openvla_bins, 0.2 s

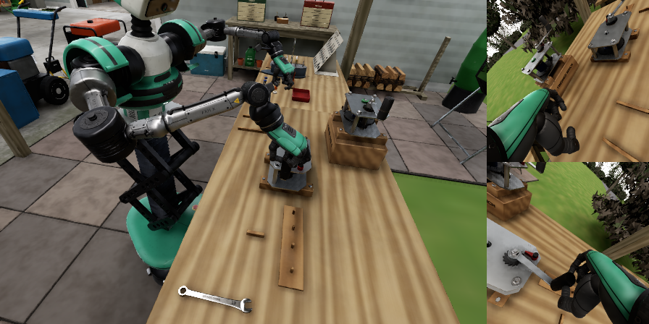R 118 8 659, -5 76 65, 97 20 -15, 13, tips 17 28 106, 17 65 108, 7 45 62, -10 42 56, -22 42 51. L 173 -336 1119, -5 78 62, -72 -46 52, 21, tips 17 -22 107, 17 -72 108, 6 -44 74, -10 -40 66, -22 -39 59. Base. Camera 1447, 5 -78 -62

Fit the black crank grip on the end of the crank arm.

131 129 127 128 124 125 0 128 128 128 128 128 128 128 128 128 128 128 128 128 128 128 128 128 128 128 128 128 55 128 128 128 128 128 128 128 128 128 128 128 128 128 128 128 128 128 128
